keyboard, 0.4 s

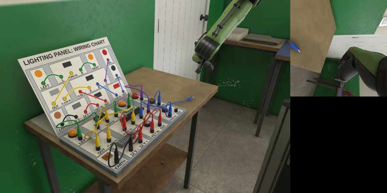R 291 358 972, 65 63 42, -52 -3 85, 12, tips 15 28 125, 15 66 125, 6 44 74, -10 41 65. Camera 1332, 0 47 88, 100 -1 0

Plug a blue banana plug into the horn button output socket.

> d28 w18 e4 x1
